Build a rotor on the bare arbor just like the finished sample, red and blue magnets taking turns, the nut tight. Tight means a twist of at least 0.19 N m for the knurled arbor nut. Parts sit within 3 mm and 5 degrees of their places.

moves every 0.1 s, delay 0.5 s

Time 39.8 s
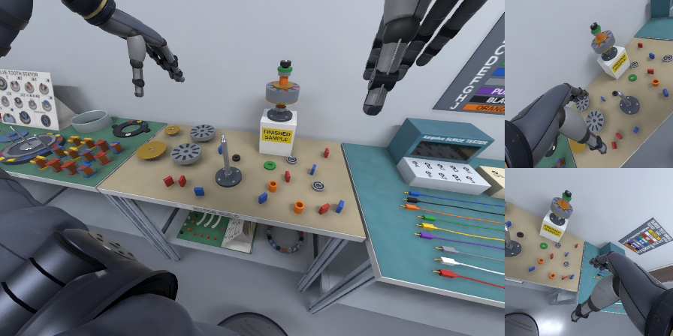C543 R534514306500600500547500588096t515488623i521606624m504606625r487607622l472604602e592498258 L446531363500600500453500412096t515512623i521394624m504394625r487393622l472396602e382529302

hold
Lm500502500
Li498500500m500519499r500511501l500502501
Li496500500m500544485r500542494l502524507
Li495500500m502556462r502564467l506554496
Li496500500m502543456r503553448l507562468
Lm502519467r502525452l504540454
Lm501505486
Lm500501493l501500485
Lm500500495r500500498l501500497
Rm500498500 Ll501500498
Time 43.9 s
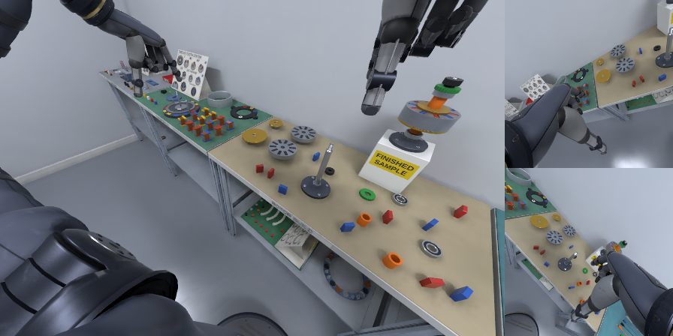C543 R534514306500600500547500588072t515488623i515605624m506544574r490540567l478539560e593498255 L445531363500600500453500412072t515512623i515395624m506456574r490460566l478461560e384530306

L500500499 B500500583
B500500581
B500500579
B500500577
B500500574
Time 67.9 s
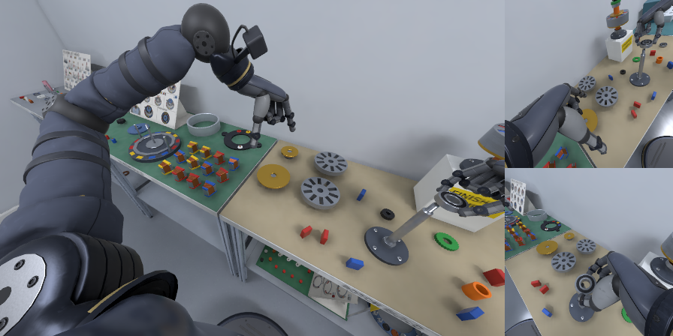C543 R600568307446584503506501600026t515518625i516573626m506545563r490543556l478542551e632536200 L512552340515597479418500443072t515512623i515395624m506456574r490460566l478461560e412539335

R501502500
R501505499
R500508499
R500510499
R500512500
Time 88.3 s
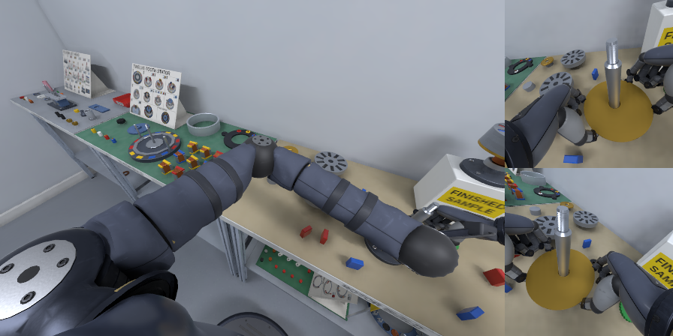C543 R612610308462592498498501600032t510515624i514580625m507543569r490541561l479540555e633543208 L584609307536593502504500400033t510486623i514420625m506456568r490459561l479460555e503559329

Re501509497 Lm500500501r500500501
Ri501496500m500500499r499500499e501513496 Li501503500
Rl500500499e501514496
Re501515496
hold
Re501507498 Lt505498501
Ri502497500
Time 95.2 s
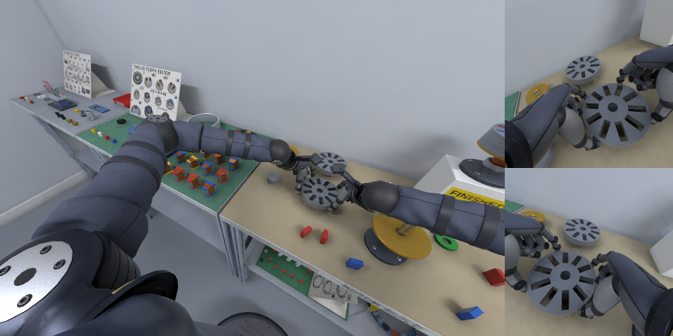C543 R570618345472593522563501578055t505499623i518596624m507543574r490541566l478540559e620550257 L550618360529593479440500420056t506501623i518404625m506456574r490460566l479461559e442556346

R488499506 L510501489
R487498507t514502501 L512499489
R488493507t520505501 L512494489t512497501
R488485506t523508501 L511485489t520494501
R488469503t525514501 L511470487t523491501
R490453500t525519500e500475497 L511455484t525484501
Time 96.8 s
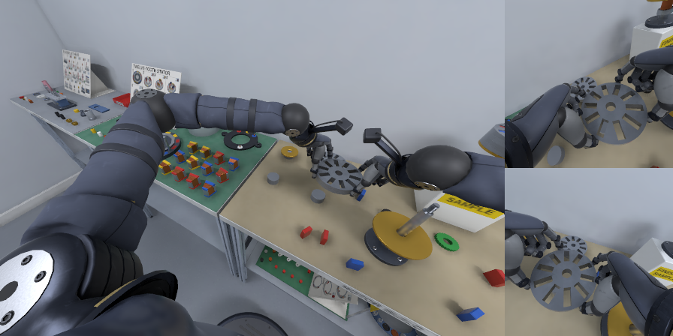C543 R575587335472594521563501578052t506505623i518601623m507543574r490541566l478540559e624533243 L556587351528594479440500420054t505497623i518399624m506456574r490460566l479461559e446540345

R526486465502500501500e503513453 L543486451e549488485
R525490468502501501500 L541491455499503498500e546492484
R518494476 L534495463499503498500e539496485
R510496486501500501500 L525497472499503498500e528498488
R500496496 L515496482
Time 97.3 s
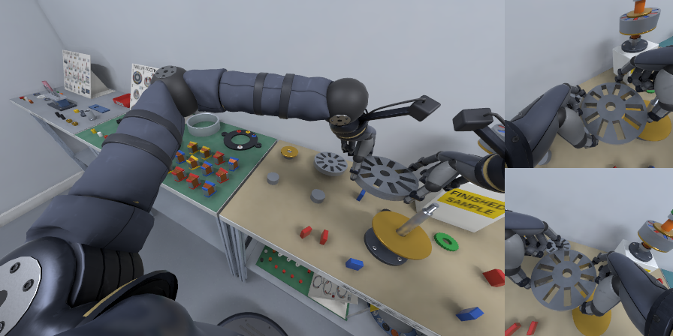C543 R590571316472594521562501578052t506506623i518602623m507543574r490541566l478540559e631532217 L571570331528594479440500420054t505497623i518399623m506456574r490460566l479461559e464529342

L507496488
hold
hold
R491497502 L506497487
R491500502502499501500 L506499487499501499500
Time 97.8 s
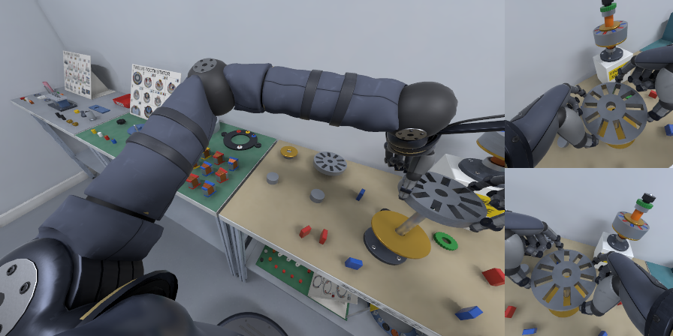C543 R606569300472593522564501577052t506506623i518602623m507543574r490541566l478540559e630540196 L587568316527594479437500422054t505497623i518399623m506456574r490460566l479461559e482525337

R490504502 L505502487
R490506503502499501500 L505505488
R489508504 L504508489
R489509504 L505510490
R490510503 L505511489
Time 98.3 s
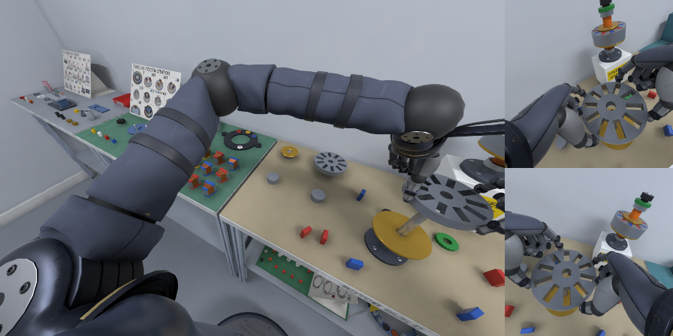C543 R607569299472594522564501577052t507506623i518602623m507543574r490541566l478540559e631540194 L588569315527594478437500422054t506497623i519399623m506456574r490460566l479461559e483526336

R490511503 L506511489
R490514504502499501500 L505513489499501499500
R490517504 L505517490
R490520504 L505521490e507509499
R490523504 L505522489e507509499
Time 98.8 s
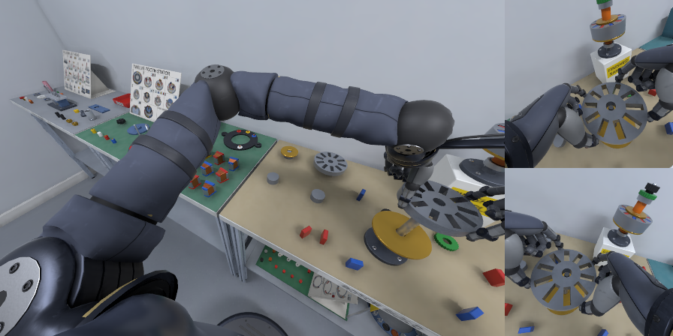C543 R607575299472593522564502577052t507506623i518602623m507543574r490541566l478540559e631542193 L588574315526594478437500422054t506497623i519399623m506456574r490460566l479461559e484528336

R490524504 L505523489e509513499
R490523504 L505524489e507515500
R490520504 L505521489e508515499
R490517504 L505518489e506511499
R490511504 L505512489
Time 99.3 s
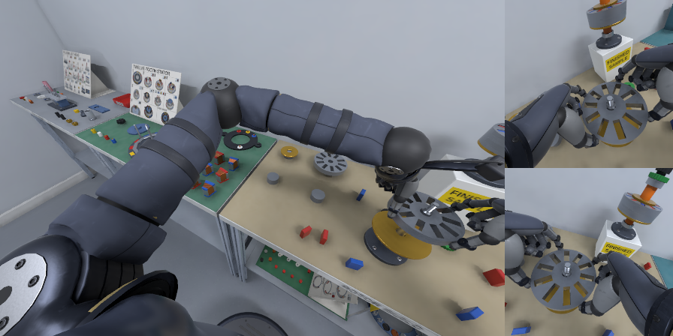C543 R607586299471593522564502576052t507506623i518602623m507543574r490541566l478540559e631545192 L588585315526594478437499422054t506497623i519399624m506456574r490460566l479461559e485533337

R490506504 L505506489
R490502504 L505501489
R490499504 L505499489
hold
hold
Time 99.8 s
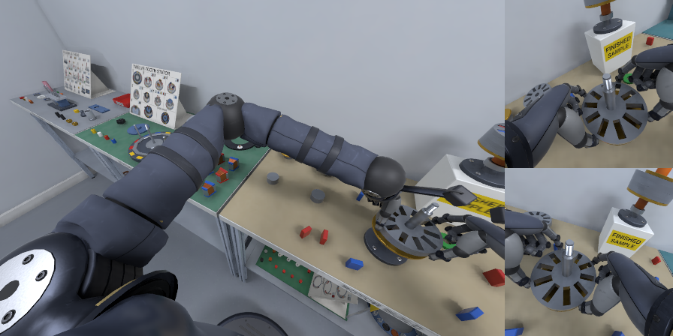C543 R607600299472593522564502576052t507506623i518602623m507543574r490541566l478540559e631548192 L588600315526594478437499422054t506497623i519399623m506456574r490460566l479461559e486541338

hold
Re500492508
Re501487507
Re501487507
Re500486509
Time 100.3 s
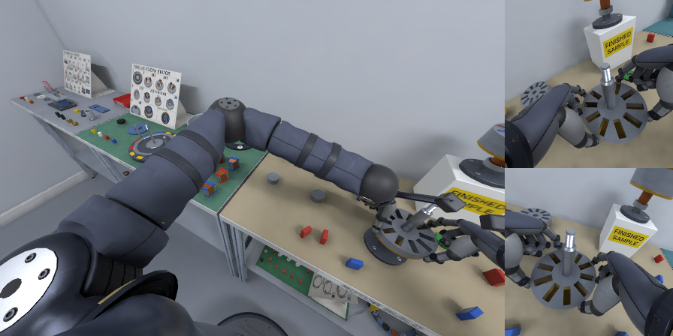C543 R607603299472593522564501577051t509506623i519602623m507543574r490541566l478540559e631549193 L588603315526594479437500422054t507496623i519399623m506456574r490460566l479461559e487543339

Re500485509
Re500485508
Re499482510
Re499480509
Re498481511
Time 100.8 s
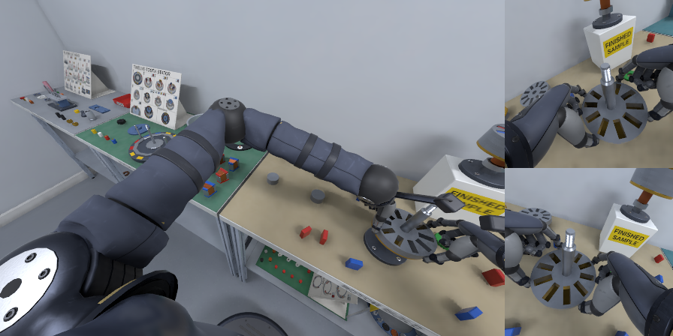C543 R607604299471593522564502577052t509506623i519603622m507543574r490541566l478540559e631546193 L588603315526594479437500422054t507496623i519399623m506456574r490460566l479461559e487543339

hold
hold
hold
R494498503t504498501i502488502 L503498493t506501501i502511502
R498498500501500500500t501500500i501498500 L500499496t501500500i501502500
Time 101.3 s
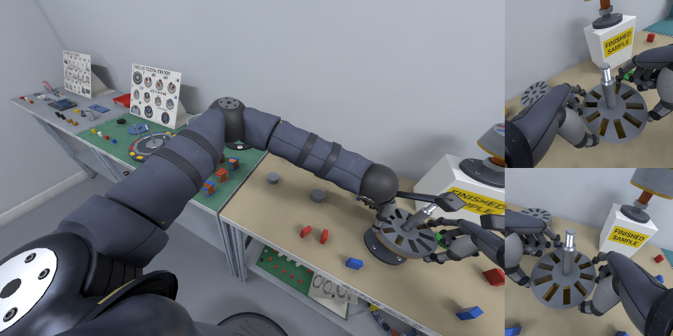C543 R607603299471593522564502577052t508506623i519603622m507543574r490541566l478540559e631538195 L588603315526594479437500422054t507496623i519399623m506456574r490460566l479461559e487543339

R501499497t500499500i500502500e500509495 L497500500500500499500t500501500i500499500
R505500493500501499500t500499500i500504500e500514490 L493501504t500501500i500497500
R509500490t500498500i500505500 L491500506501500501500t500503500i500496500
R511498492t502491500i499502501 L491500510t502506500i498500500
R508489497t504493501i497495502e498508490 L493501520500499500500t505504501i497506502
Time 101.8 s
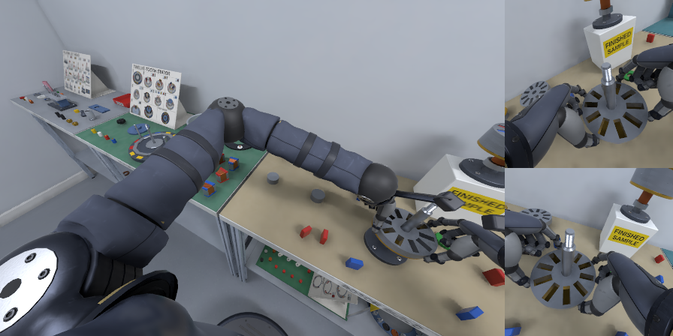C543 R607603299471593522564501577053t508504623i519602623m507543574r490541566l478540559e630536195 L588603315526594478437500422055t507497623i519399623m506456574r490460566l479461559e486543339

R506478504500499499500t506496501i497490503e499504498 L495502532500498500500t506502501i496508502
R509468518498499498500i497490502e503494514 L494502546t505500501i497507502
R512463533497499497500t503502500e505484534 L492503556500498500500t504499500
R512468548497499496500i499497500e504475550 L490504562500497500500
R510477558497499496500 L489505563500497500500i500501500
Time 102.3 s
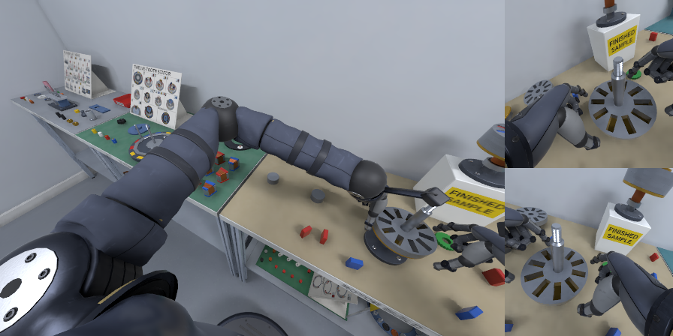C543 R611603296472593523565501576061t509499623i519607623m507543574r490541566l478540559e630541190 L584603319526594479437500422061t508502623i518396623m506456574r490460566l479461559e483543341

R504489564498499497500 L486504562500496500500
R498500565499498499500 L484504561500495500500e488506503
R492507564501496499500 L483504560501494499500e490504502
R488512562502495500500 L482506559500493499500
R486517560502495501500 L479506558500492499500
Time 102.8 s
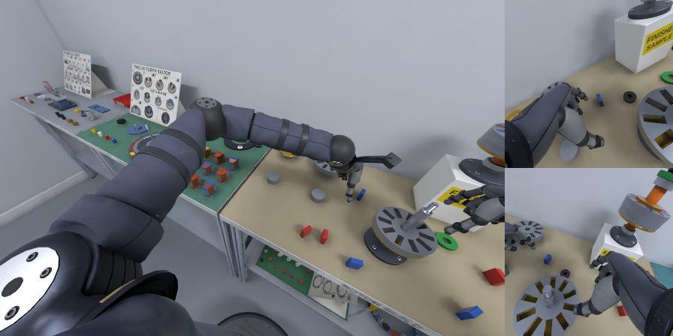C543 R617586312477595518563501577056t514498624i515596625m507543574r490541566l478540559e631536201 L581605347527594480440500420057t515502624i515404626m506456574r490460566l479461559e474545344

R484520559502494501500e479514556 L479506555500491498500
R482524557502493502500e476519552 L482506542500490498500
R480526555503493502500 L486504528500490498500
R480530550503492502500 L493502514500493499500
R480531545503491503500
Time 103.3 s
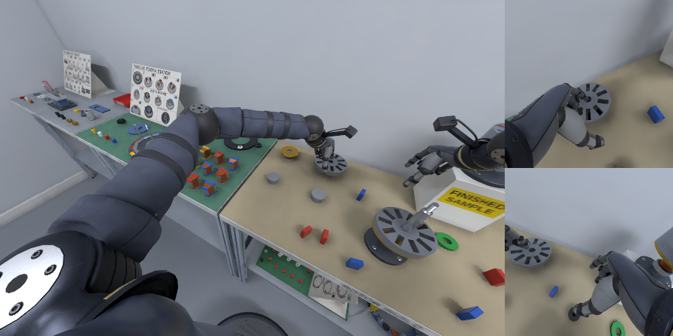C543 R614588347476596515558501582056t515498624i515596625m507543574r490541566l478540559e626529237 L572608380529594482449500414057t515502624i515405626m506456574r490460566l479461559e469549345

R485528532503492502500
R491522518502494501500
R497512507
R500504501501499500500
L500499499
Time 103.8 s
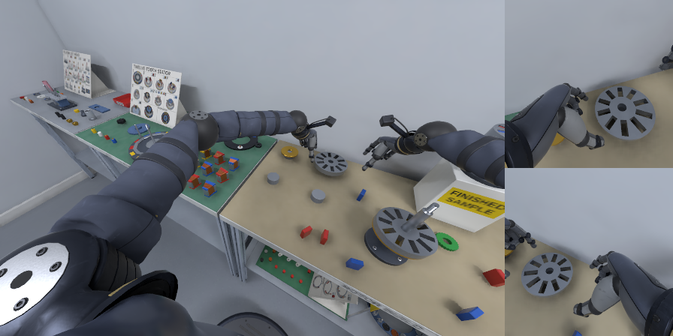C543 R603602376469594514545502589056t515498624i515596625m507543574r490541566l478540559e613543265 L565610397534593486463500407057t515502624i515405625m506456574r490460566l479461559e467553345

hold
hold
hold
Lt500495500i506502500
hold
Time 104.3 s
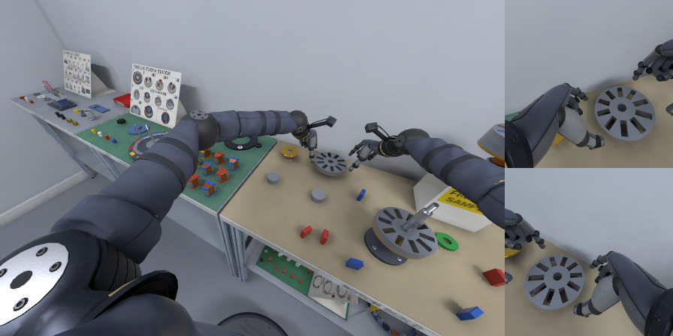C543 R599610384466593513538501593056t515498624i515596625m507543574r490541566l478540559e604554275 L565610397534593487463500407057t515502624i515405625m506456574r490460566l479461559e468553346

Li505503500
Li501504500
hold
hold
Li500501500
hold
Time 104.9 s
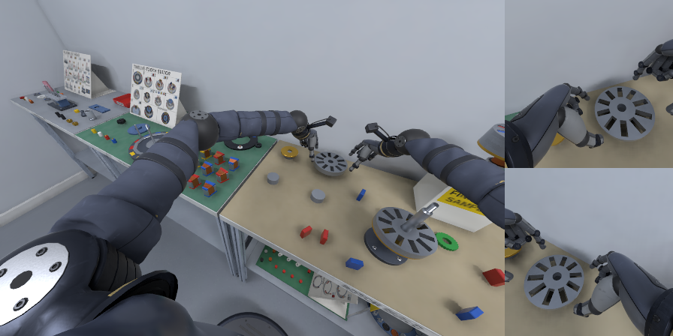C543 R599610384466593513538500593056t515498624i515596625m507543574r490541566l478540559e604555275 L565610397534593487463500407052t515498624i520407626m506456574r490460566l479461559e468553345

hold
Rt500504500i506496500
hold
Rt500504500i505496500
Ri501497500
Ri500498500
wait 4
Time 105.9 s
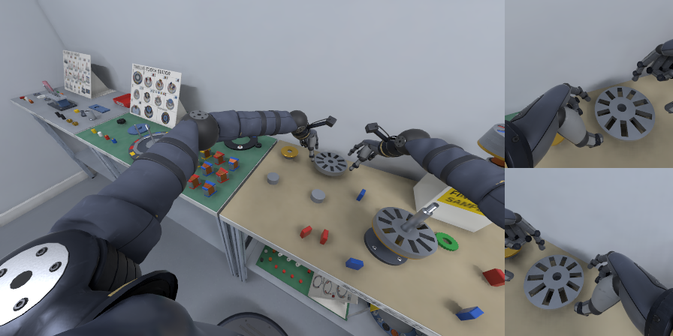C543 R599610384466593513538500593050t515502624i521591625m507543574r490541566l478540559e604554275 L565610397534593487463500407049t515497624i521410626m506456574r490460566l479461559e467553345

R499507500 L501506499
R499514500 L502512499
R499517500 L502516499
R499515500 L502515499
R497511501 L503511498
R494507502 L505506497
R490503503 L508503496
R488501504 L511501495e512498498
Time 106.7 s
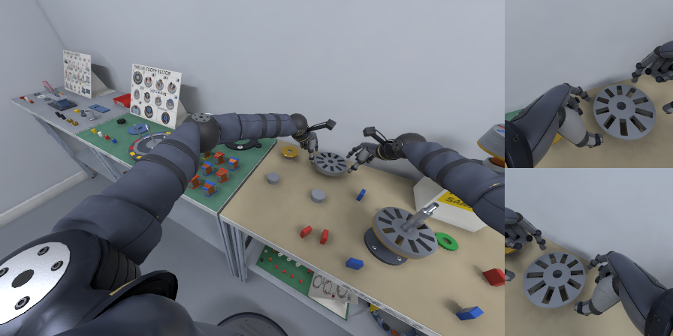C543 R599614384466593513538501593049t515503624i521590625m507543574r490541566l478540559e603556275 L565613397534593487463500407049t515497624i521410626m506456574r490460566l479461559e468554345

R484500505i501498500e493495505 L516500493i501501500
R480500506t502501501i504496501 L519500491i504503500
R478500507t506502501i505493501 L519500489t506497501i506507500
R478501506t514504502 L518500489t514494502i505512501
R479501505t516510502i505489502 Lt516489503
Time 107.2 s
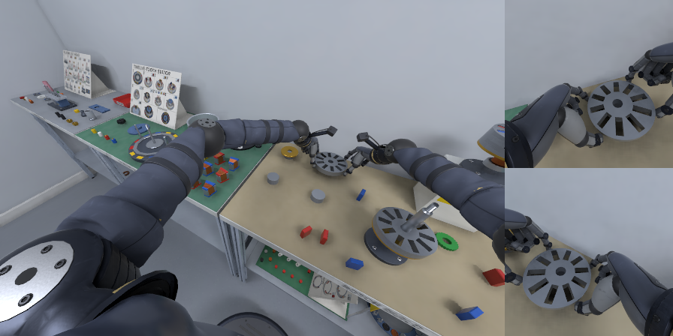C543 R596618385466593514538500592049t515503624i519591625m507543574r490541566l478540559e602559276 L568618396534593487463500407049t515497624i520410625m506456574r490460566l479461559e471557345

Rt519514502i505488501 L515501489t520482503
Rt521519501i505487501 Lt522475502i505513502
hold
R481500505 L515500489
R481494505 L515495490
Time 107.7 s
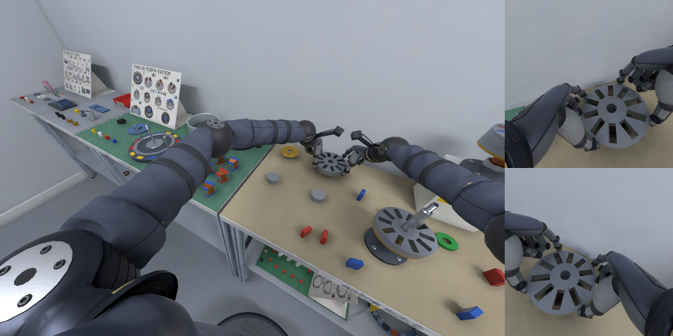C543 R594618386468594514540500592055t506499623i517595624m507543574r490541566l478540559e599558278 L572618396533594487464500407058t504503623i518403624m506456574r490460566l479461559e476557343

R481487505 L515487490
R481473502 L516472488
R482458497502499502500 L516456483500503497500
R483447486e515464488 L516445473500504497500e499471500
R484446477502500502500 L517443464500504497500e497468499
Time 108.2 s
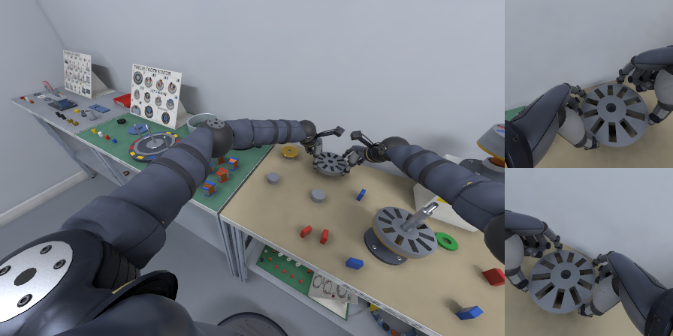C543 R594618386468594513539501592054t506501623i516597624m507543574r490541566l478540559e599558279 L572618396532594487464500407057t505501623i518402624m506456574r490460566l479461559e476557343

R487449470501501502500 L519447457500505497500e497470498
R489454465 L519454452499505497500e498472497
R490457462501500503500 L519458449499505497500e500474496
R490460459501500502500 L518460446
R490463456501500502500 L518463443500504497500
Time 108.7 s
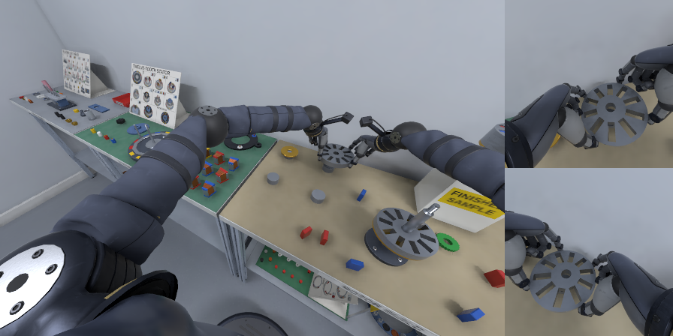C543 R594602381469594514541500591053t507502624i516598624m507543574r490541566l478540559e605548273 L572602391532594487463500407056t504499623i518400624m506456574r490460566l479461559e474549343

R492467454 L518466441500504497500
R494471452501499502500 L519471440499504498500
R495474451e514490454 L519474439e515479490
R496478450e512494453 L518477438e517479488
R497480449e511501452 L517479437t520496501e519481487
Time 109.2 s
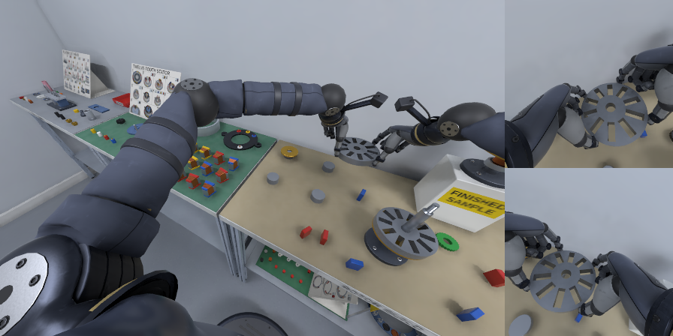C543 R597582360469594515545500589053t506502623i516598624m507543574r490541566l478540559e618530254 L576582371532594486459500409056t504499623i518400624m506456574r490460566l479461559e470535343

R498483449501497502500e509507452 L516482437t524493500e522482486
R499486450501496502500e507511452 L516485437500501498500t525491500
R501490453501496501500 L516490439499500498500t525485501
R501492457501496501500 L516493444499499498500t525481500
R499495467501496501500 L514496455499499498500t525478499
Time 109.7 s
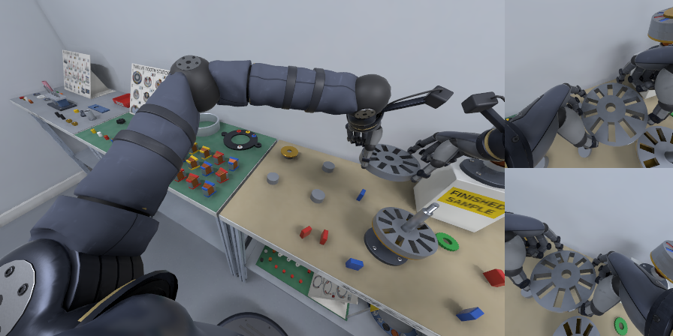C543 R602571332469594516547500588053t507502624i516598623m507543574r490541566l478540559e627525227 L581571344531594485457500410056t504499623i518400624m506456574r490460566l479461559e473525339

R496497478501496501500 L511496467
R491497490 L508496481499500498500
L506495490
R488496502
hold
